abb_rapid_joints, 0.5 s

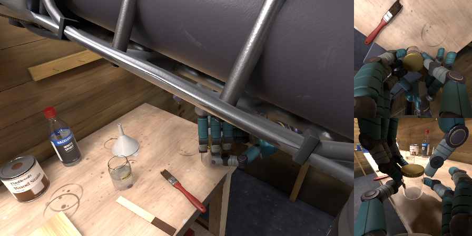R joints 53 69 4 119 84 65 -111, 545 -146 57, 63 77 -11, 77 -64 -1, 63, tips 0 -48 232, 37 124 232, 0 44 234, -37 124 232. L joints 7 69 49 107 -79 66 -142, 551 -136 109, 0 0 -100, 64 -77 0, 70, tips 0 50 232, 37 -32 235, 0 -48 235, -37 -31 235. Torso joints 242. Camera 244 362 604, 56 -60 -56, -76 -65 -7
T_ROB_R: MoveAbsJ [53.1,68.8,3.6,118.8,84.4,64.6,-111.1], vmax, fine, tool0;
T_ROB_R: g_MoveTo 62.9;
T_ROB_R: Set_thumb [0.0,-47.6,231.6];
T_ROB_R: Set_index [36.8,124.1,232.3];
T_ROB_R: Set_middle [0.0,43.6,234.1];
T_ROB_R: Set_ring [-36.8,124.1,231.8];
T_ROB_L: MoveAbsJ [7.2,69.0,48.6,107.4,-78.7,65.9,-142.4], vmax, fine, tool0;
T_ROB_L: g_MoveTo 70.0;
T_ROB_L: Set_thumb [0.0,50.2,232.1];
T_ROB_L: Set_index [36.8,-32.0,235.1];
T_ROB_L: Set_middle [0.0,-48.1,235.0];
T_ROB_L: Set_ring [-36.8,-31.2,234.9];
Set_torso [242.0];

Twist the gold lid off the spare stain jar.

T_ROB_R: g_MoveTo 48.0;
T_ROB_R: Set_thumb [0.0,-22.4,224.9];
T_ROB_R: Set_index [36.9,123.6,232.6];
T_ROB_R: Set_middle [0.0,8.1,222.6];
T_ROB_R: Set_ring [-36.9,123.9,231.8];
T_ROB_L: g_MoveTo 49.9;
T_ROB_L: Set_thumb [0.0,23.9,224.7];
T_ROB_L: Set_index [36.9,-15.2,230.6];
T_ROB_L: Set_middle [0.0,-31.8,231.6];
T_ROB_L: Set_ring [-36.9,-13.6,230.2];
